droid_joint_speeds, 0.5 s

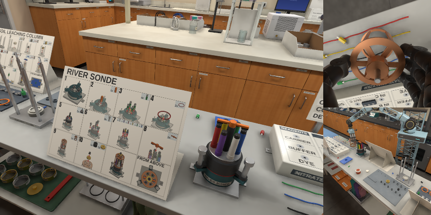R joints 81 64 11 60 -12 57 -126, 275 -847 133, 0 0 -100, 56 83 0, 97, tips 0 -60 176, 30 50 178, 0 60 178, -30 51 178. Torso joints 606. Base. Camera 3 -413 480, 86 6 -51, 11 -99 6

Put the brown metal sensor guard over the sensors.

[0.00, -0.05, 0.01, 0.02, 0.00, 0.03, -0.03, 0.46, 0.000, 0.000, 0.000, 0.000, 0.000, 0.000, 0.000, 0.000, 0.000, 0.000, 0.000, 0.000, 0.000, 0.000, 0.000, 0.000]
